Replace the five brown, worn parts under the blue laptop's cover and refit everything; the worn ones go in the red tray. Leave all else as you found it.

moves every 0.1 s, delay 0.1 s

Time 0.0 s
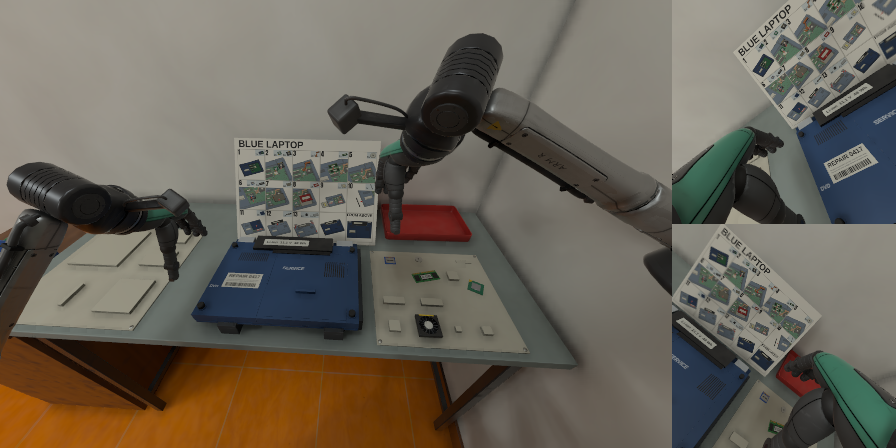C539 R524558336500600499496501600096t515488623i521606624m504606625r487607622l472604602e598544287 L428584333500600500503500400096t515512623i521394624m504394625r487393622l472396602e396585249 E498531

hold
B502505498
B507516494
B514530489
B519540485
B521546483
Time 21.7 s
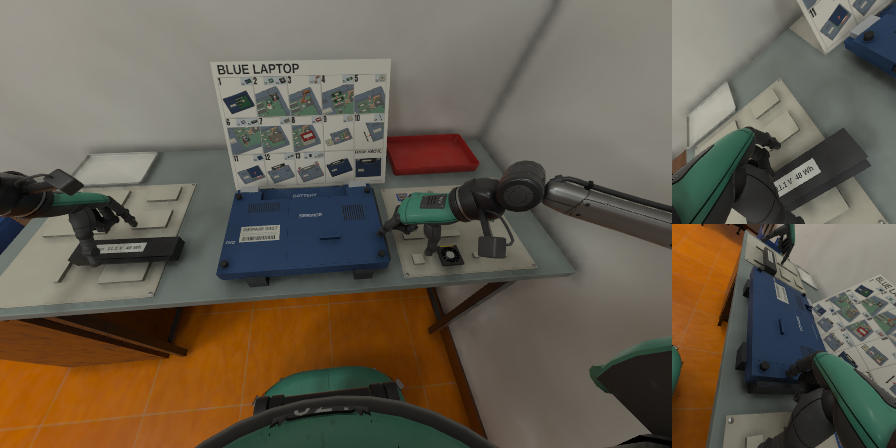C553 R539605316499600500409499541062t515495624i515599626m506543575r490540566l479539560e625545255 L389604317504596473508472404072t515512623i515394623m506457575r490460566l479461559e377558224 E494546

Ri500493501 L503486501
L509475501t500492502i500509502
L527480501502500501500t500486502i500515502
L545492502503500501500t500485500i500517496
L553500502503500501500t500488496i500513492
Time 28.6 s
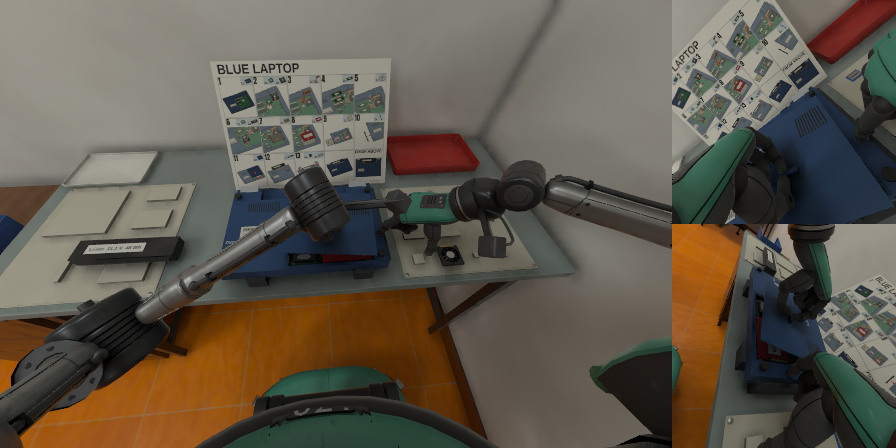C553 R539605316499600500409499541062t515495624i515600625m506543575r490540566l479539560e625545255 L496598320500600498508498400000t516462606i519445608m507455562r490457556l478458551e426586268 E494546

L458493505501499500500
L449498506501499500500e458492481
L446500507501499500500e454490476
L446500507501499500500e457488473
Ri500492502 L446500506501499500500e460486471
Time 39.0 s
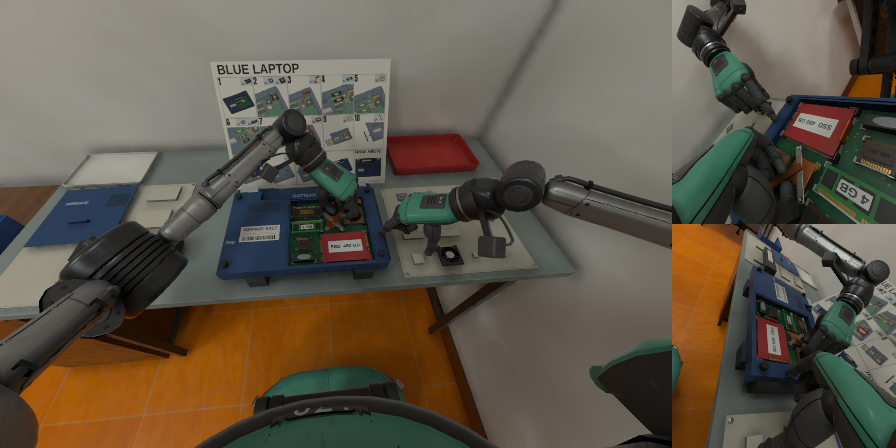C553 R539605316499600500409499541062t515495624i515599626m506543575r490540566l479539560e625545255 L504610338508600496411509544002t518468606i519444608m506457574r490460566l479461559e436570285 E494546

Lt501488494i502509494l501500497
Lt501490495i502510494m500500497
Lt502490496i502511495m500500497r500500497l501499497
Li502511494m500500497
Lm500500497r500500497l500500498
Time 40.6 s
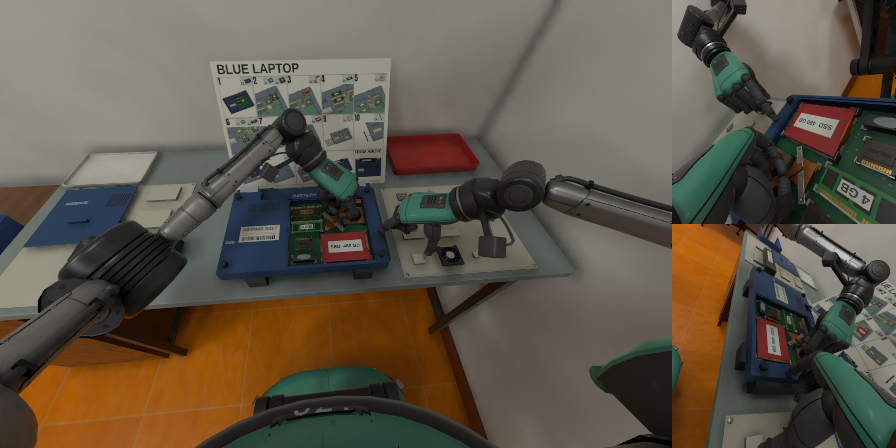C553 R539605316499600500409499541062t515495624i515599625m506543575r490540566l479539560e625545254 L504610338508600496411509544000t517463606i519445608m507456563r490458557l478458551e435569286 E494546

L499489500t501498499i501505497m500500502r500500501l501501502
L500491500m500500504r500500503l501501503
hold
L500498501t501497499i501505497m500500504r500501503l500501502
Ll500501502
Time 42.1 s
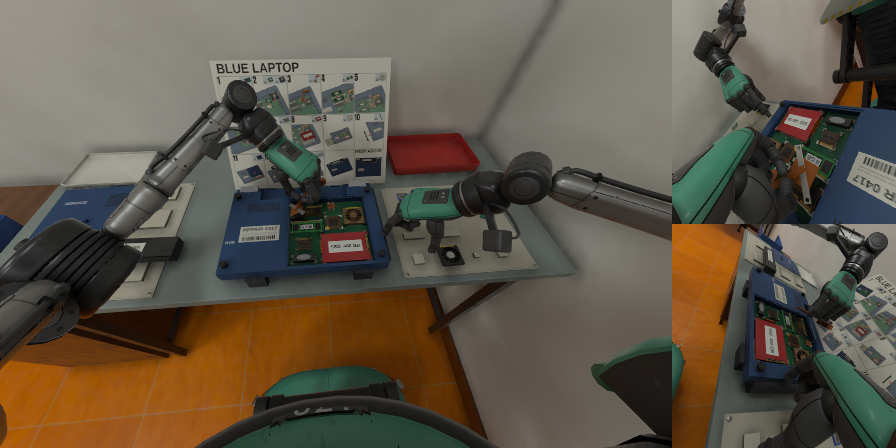C553 R539600316501600499409502541054t515498624i515591627m506543575r490540566l479539560e624545255 L476599340508600496411509544000t518465607i519448607m507456568r490459561l478460555e418567282 E494546

R485497511500494500500t500513489i500494491 L449501503t501491495i501508496r500499498l501500499
R482501513500493500500t500513483i500492484 L448501504e479491493
R481504514500493501500t501510486i501490486 L448500504t501489494i502509495m500500498r500500498l500500498
R481504514500493501500t501511492i501490491 L449500503
R481503513500493501500t501510497i501490497 L449501503t501487493i502510494r500499498l500499499
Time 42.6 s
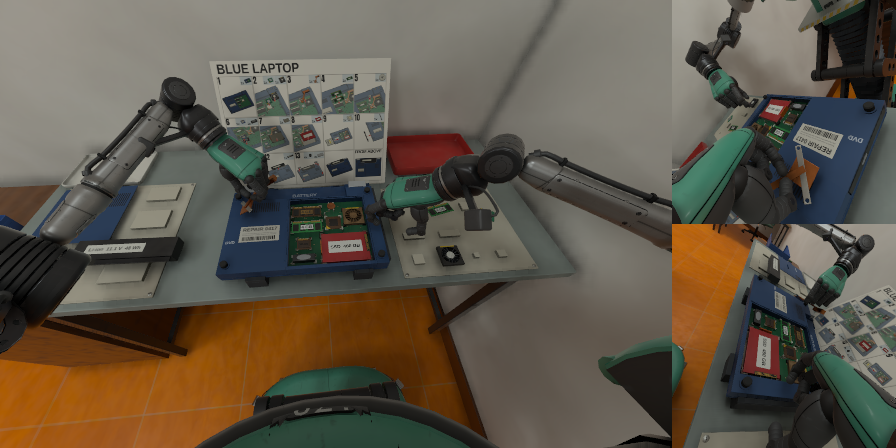C553 R530601323500600498404501529027t516517607i516576608m506543575r490540566l479539560e617557266 L448600342508600496410509544000t518465608i519448608m507456566r490458558l478459553e408563278 E494546

R481502513501493501500t501511499i501490499e483512520 L449500503
R481503513501493501500t500501499i501498499m500500499r500500499l500500499 L449500503t501486492i502510493m500499498l500499499
R482504513500493501500t500506497i501492496m500500497r500500497l500500498 L451504503
R482503513500492501500t500497500i501497500m501500500r499500500l500499500 L463517503
R482503514501492500500t500501501i500497501m500500501r500500501 L478531502
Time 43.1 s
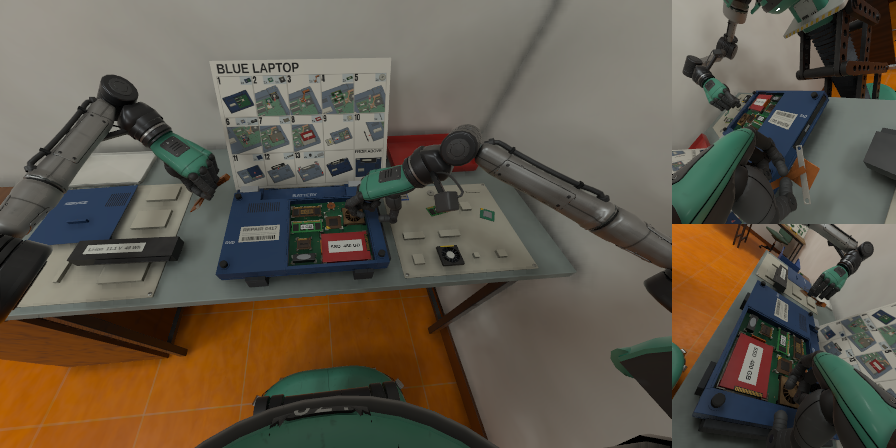C553 R521603330499600498401499517013t517526605i518567606m506543573r490540565l479540559e606563276 L424601343508600496410509544000t518464608i520448608m507455563r490457557l478458552e404558278 E494546

R481503514501493500500t501501501l500500501 L490533501
R481504514500493501500 L498526500i502511492r500499499l501500499
R481503513500493501500t501504498i501494498m500500499r500500499l500500499 L500514500
R482503512501493501500t501511496i502488495m500500497r500500497l501500497
R482503513501493501500t500501500i500501500m500501500r499500500l501500500
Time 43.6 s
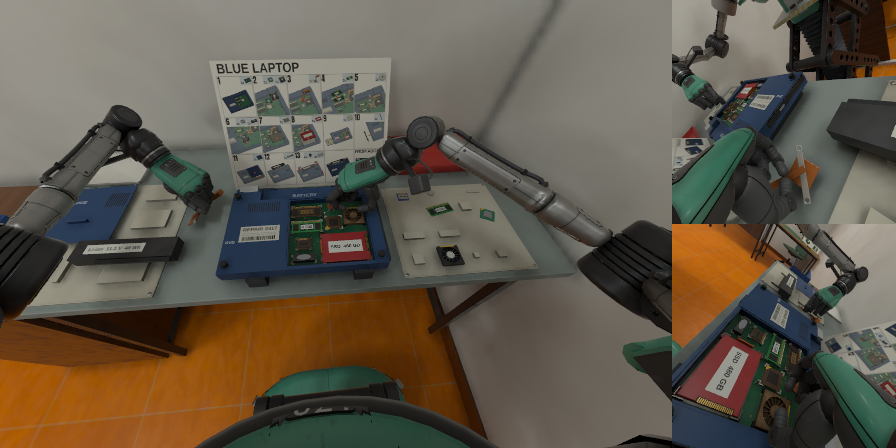C553 R510604337498600498400498503009t518529605i518563607m506543574r490540566l478539559e594566285 L420614343508600495411509544000t518465608i519448608m507455563r490457556l478458551e407559280 E494546

R482503513500493501500i499505502m500500501r500500501
R482503513500494501500t499495503l500500502
R485503511501494500500
R491501506
hold
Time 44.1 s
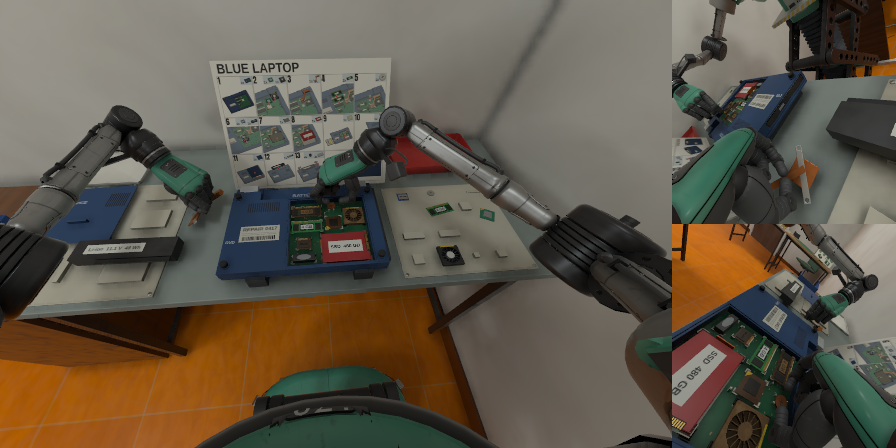C553 R502606344497600498401497491010t517529607i517565608m506543574r490540566l479539560e584567291 L420614344507600496411509544000t518465608i519448608m507455563r490457556l478458551e407559280 E494546

hold
Lt502486491i502510493m500500499
hold
R500500500
hold
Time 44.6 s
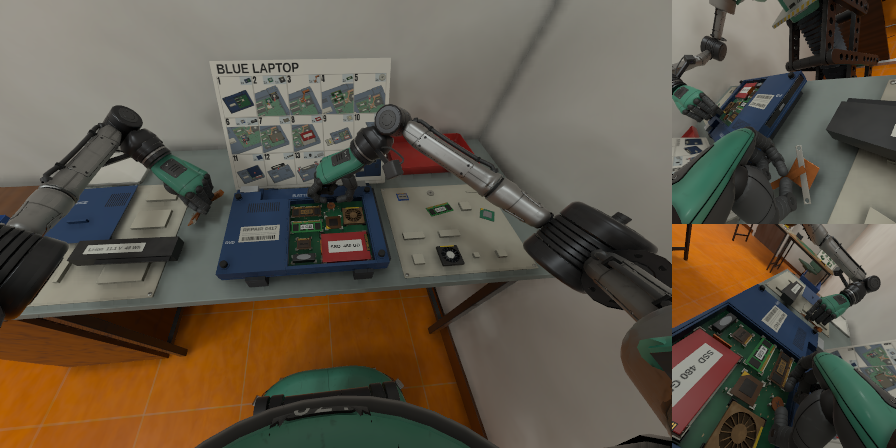C553 R501606344497600498400497491010t517529607i517565608m506543574r490540566l479539560e584567292 L420614344507600496411509544000t518464608i520448608m507455562r490457556l478458551e407559280 E494546

hold
L500499499
hold
L500499499
hold
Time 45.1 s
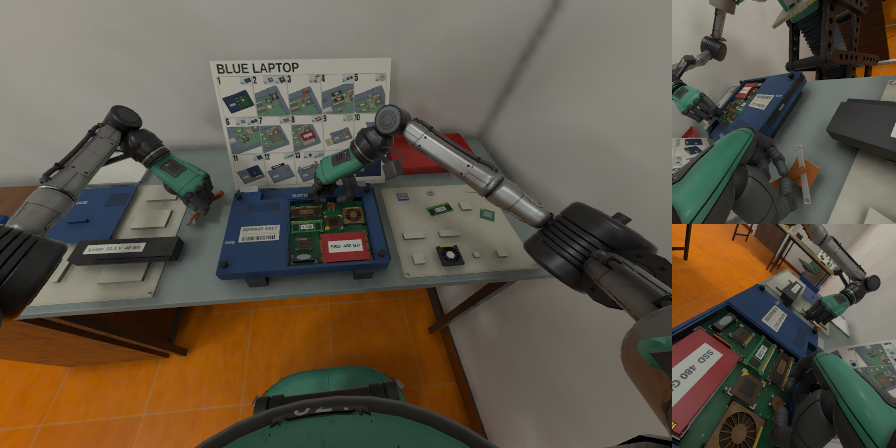C553 R501606344497600498400497491010t517529607i517565608m506543574r490540566l479539560e584567291 L420614343507600496411509544000t518464608i520448608m507455562r490457556l478458551e407560279 E494546

hold
R499506502
R498512503500499501500
R499513502
R500508501501500500500
R500504500
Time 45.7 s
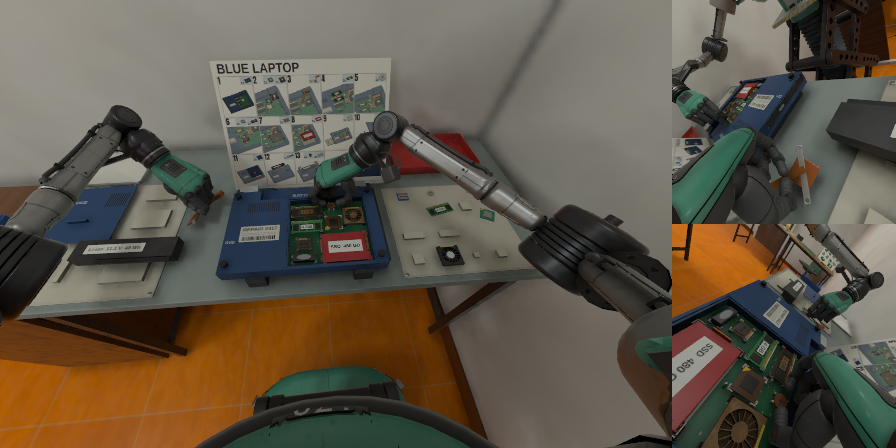C553 R501611345496600498401496490010t517529607i517565608m506543574r490540566l479539560e582569291 L420614343507600496411509544000t518464608i520448608m507455562r490457556l478458551e407560279 E494546

hold
hold
Rt500505500i500495500
hold
hold
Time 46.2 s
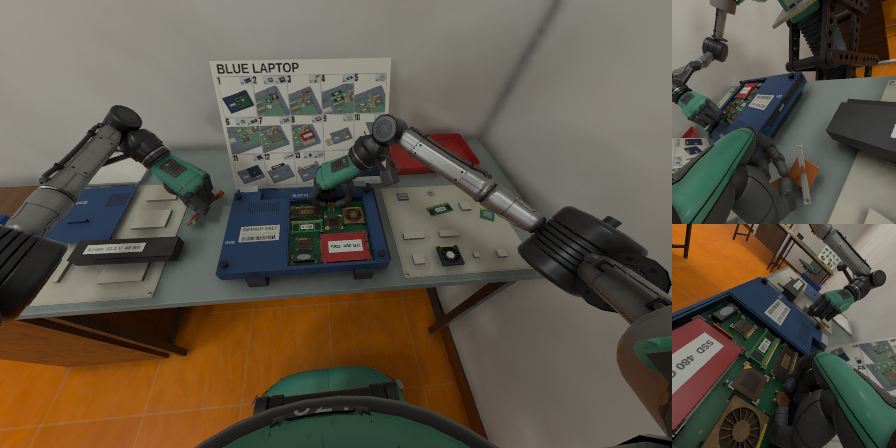C553 R501611345496600499401496490006t517532607i518562608m506543574r490540566l479539560e582569291 L420614343507600496411509544000t518464608i520448608m507455562r490457556l478458551e407560279 E494546

Rt500498500i500497500
Rt501500498i501497498r500500499l500500499
Rt501502498i501496498m500500498r500500498l500500498
Rm500500497r500500497l500500497
Rt500504499i500496499m500500497r500500497
Rt500504498i501495498m500500497r500500497l501501497
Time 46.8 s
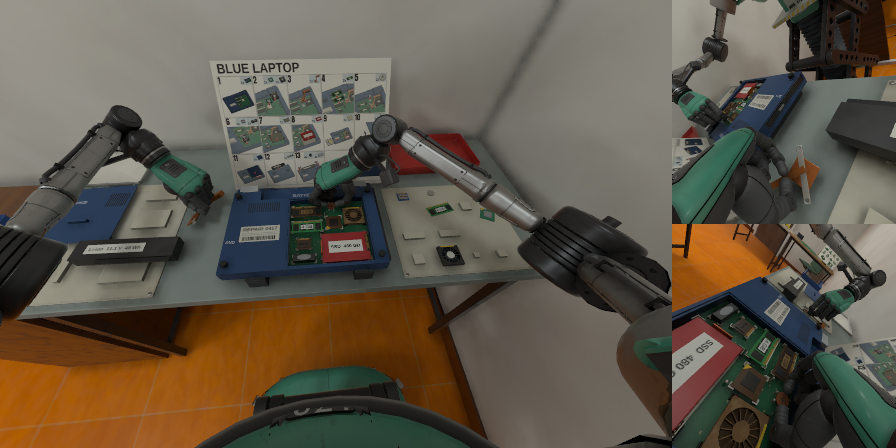C553 R501611345496600499401496490006t518532606i518561608m506543571r490540563l479539557e582569291 L420614343507600496411509544000t518464608i520448608m507455562r490457556l478458551e407560279 E494546

R500499500t500505498i501494497m500500497r500500497 Lt502485490i501510494
Rt500506498i501493497m500500497r500500497l501501498
R500498500t500506497m500500497r500500497l500500498
R500497500t500507497i501492496m500500497l500500498
hold
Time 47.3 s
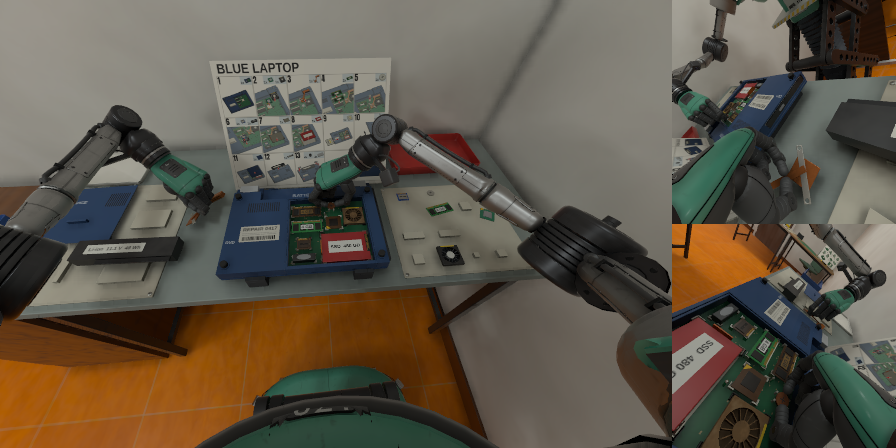C553 R501611345496600499401496490006t517532607i518561608m506543567r491540560l479540554e582569291 L420614343507600496411509544000t518464608i520448608m507455562r490457556l478458551e407560279 E494546

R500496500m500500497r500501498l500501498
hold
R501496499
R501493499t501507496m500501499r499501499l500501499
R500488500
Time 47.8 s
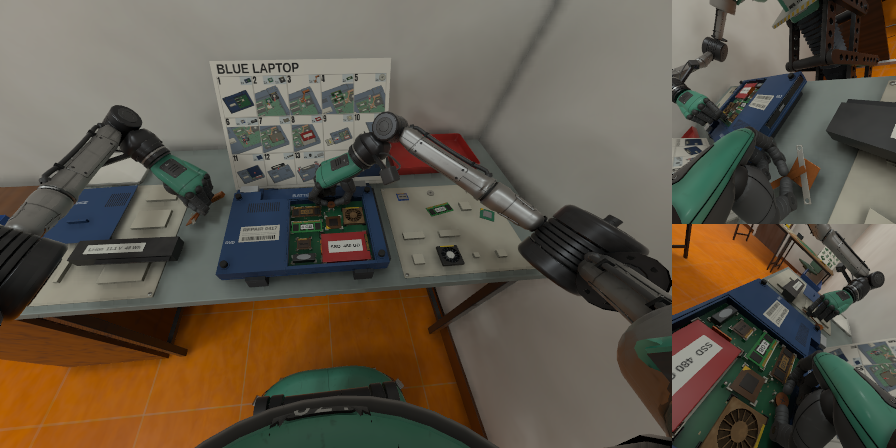C553 R501609345496600499401496490006t517532607i518561608m506543564r490541557l478541552e583568291 L420614343507600496411509544000t518464608i520448608m507455562r490457556l478458551e407560279 E494546

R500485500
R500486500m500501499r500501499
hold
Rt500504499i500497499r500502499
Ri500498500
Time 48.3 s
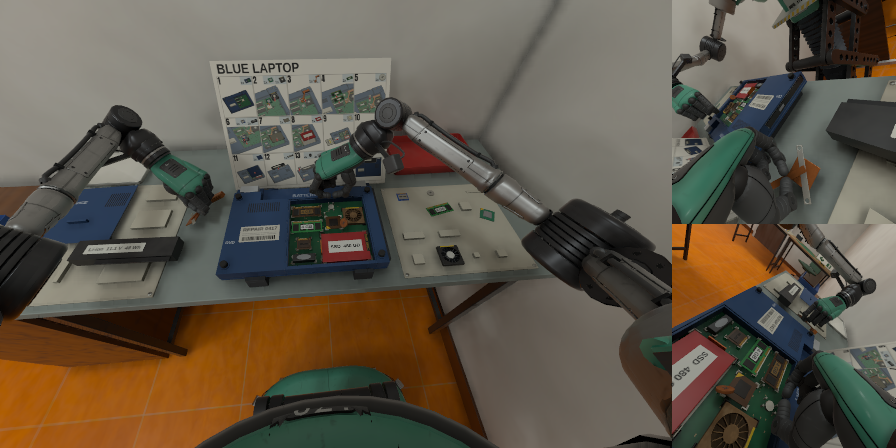C553 R501604345496600499401496490000t518538603i519554604m506545563r490542556l478542551e583566292 L420614343507600496411509544000t518464608i520448608m507455562r490457556l478458551e407560279 E494546

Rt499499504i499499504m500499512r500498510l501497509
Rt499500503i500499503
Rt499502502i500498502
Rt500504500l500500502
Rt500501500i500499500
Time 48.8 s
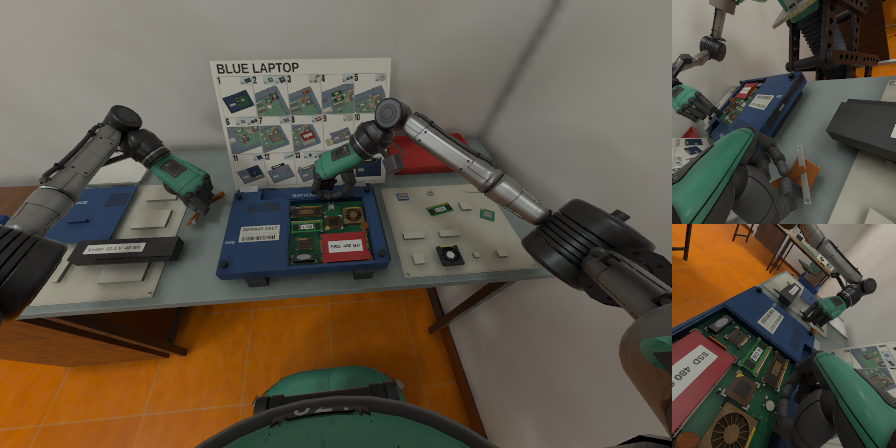C553 R501604345496600499401496490000t517540606i519553608m506544574r490540566l479539560e583566292 L420614343507600496411509544000t518464608i520448608m507455562r490457556l478458551e407560279 E494546

R500501500t500500499i500499499
R500504499t500496500i499503499
R500506499t500492501i499509500
R500504500t500490501i498512500
R500501500
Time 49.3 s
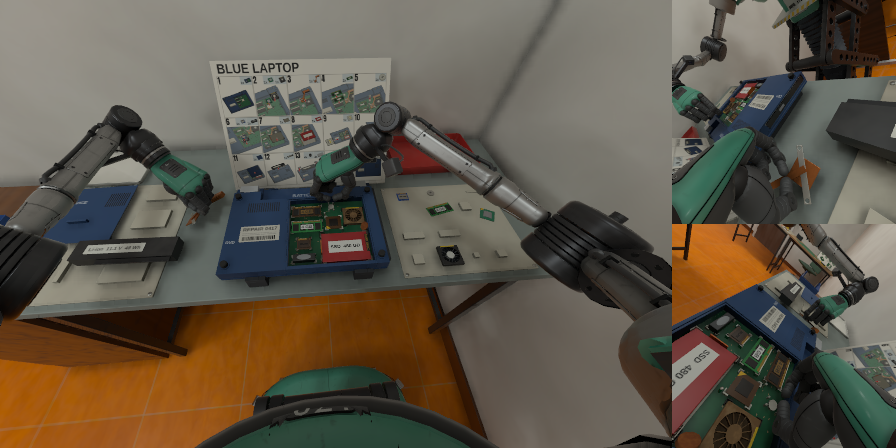C553 R501606345496600499401496490004t517533607i518560608m506544574r490540566l479539560e583567292 L420614343507600496411509544000t518464608i520448608m507455562r490457556l478458551e407560279 E494546

Rt500495499
Ri500502500
hold
hold
R501500500495500498500
R501500501490500495500
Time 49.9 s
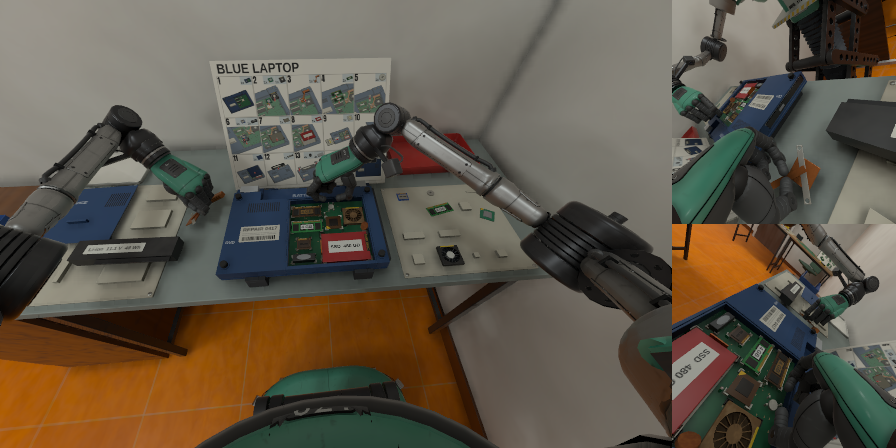C553 R501606345497600496401497490011t517528606i518565608m506544574r490540566l479539560e582567293 L420614343507600496411509544000t518464608i520448608m507455562r490457556l478458551e407560279 E494546

R501501501487500494500
R502502502487500493500
R502506501489500494500
R501509500493500496500
R501511499496500498500
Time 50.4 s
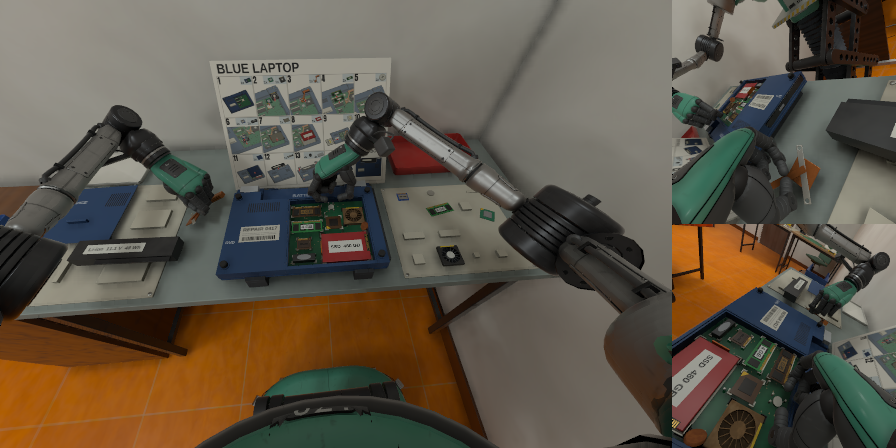C553 R502608345507597476401504490011t517528606i518565608m506544574r490540566l479539560e573564297 L420614343507600496411509544000t518464608i520448608m507455562r490457556l478458551e407560279 E494546

R500509500
R500506500
R500502500
hold
Rt500502500i500498500 Lt503485489i501509495
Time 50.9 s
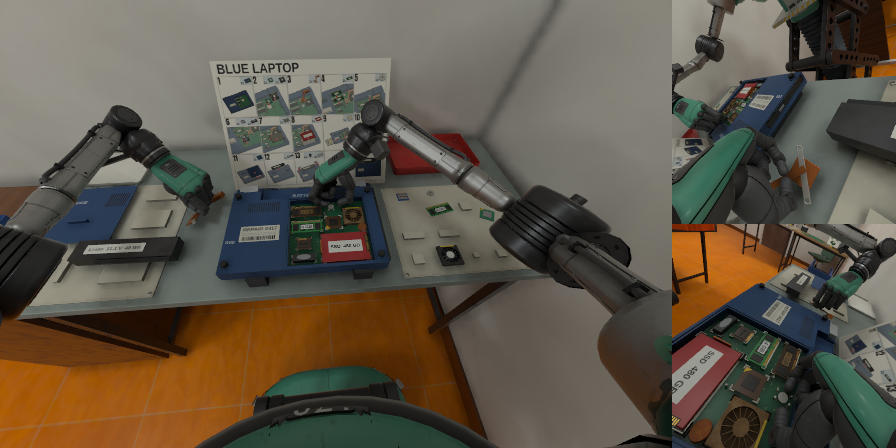C553 R502611345507596474401505490011t517528606i518565607m506544574r490540566l479539560e572565297 L420614343507600496411509544000t518464608i520448608m507455562r490457556l478458551e407560279 E494546

Rt500504500i500495500
Rt500504500
Rt500504500i500495500
Ri500495500
hold
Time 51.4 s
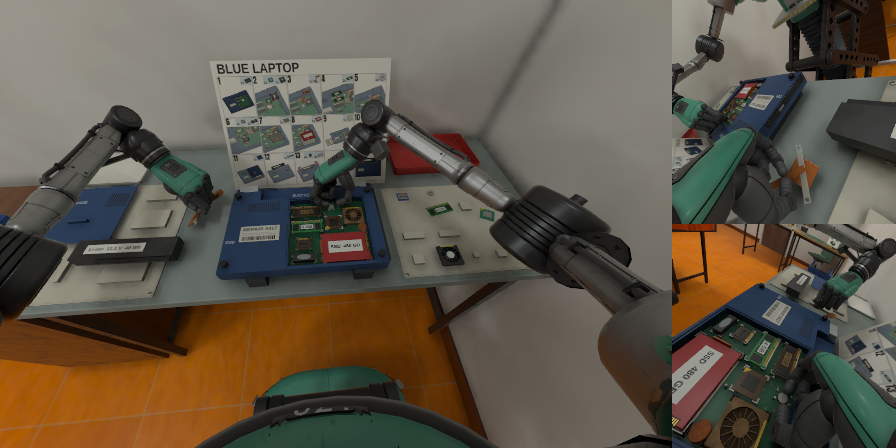C553 R502611345507596474401505490004t517533606i518560608m506544574r490540566l479539560e572565297 L420614343507600496411509544000t518464607i519448608m507455562r490457556l478458551e407560279 E494546

Rt500502500i500495500
Rt500502500i500495500
Rt500503500i500495500
Rt500503500i500495500
Rt500503500
